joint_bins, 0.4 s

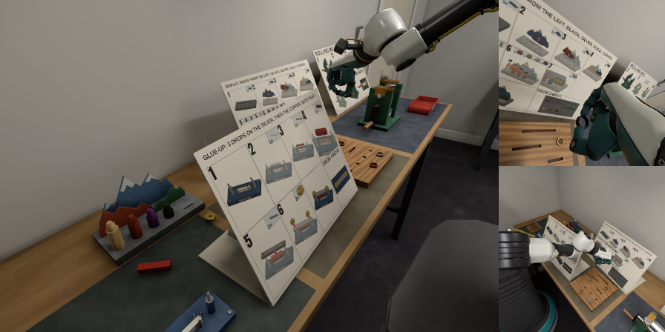R joints -26 127 114 51 -37 96, 529 -427 1090, 9 -8 -99, 91 -40 12, 11, tips 17 26 107, 19 60 108, 6 44 68, -10 41 61, -21 40 55. Torso joints 361. Base. Camera 131 330 1345, 62 -59 -52, -70 -71 -4

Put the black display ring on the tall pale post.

128 128 128 128 128 128 21 128 128 128 128 128 128 128 128 128 128 128 128 128 128 128 128 130 130 155
